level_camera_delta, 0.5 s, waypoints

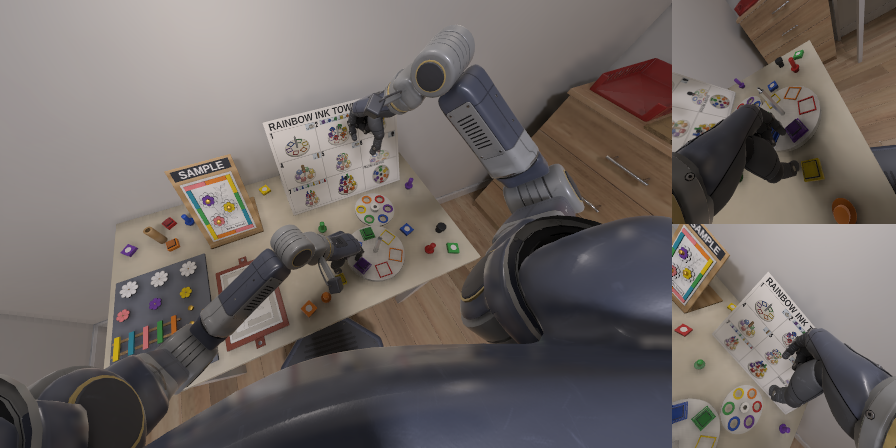R 66 370 438, 0 100 0, -64 0 77, 31, tips 15 15 124, 15 79 125, 6 44 74, -10 40 66, -22 39 60. L 34 601 217, 8 99 -8, -81 2 -58, 30, tips 15 -16 124, 15 -78 126, 7 -43 72, -10 -41 63, -22 -40 56. Base. Head -15 60. Camera 662, 0 87 50, 100 0 0

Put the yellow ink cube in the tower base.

R500500500500501499499t500500500i500500500m500500499r500500499l500500500 L475516468490525494501t499501500i500500500m500499502r500500503l501500502 B499500500 E500500
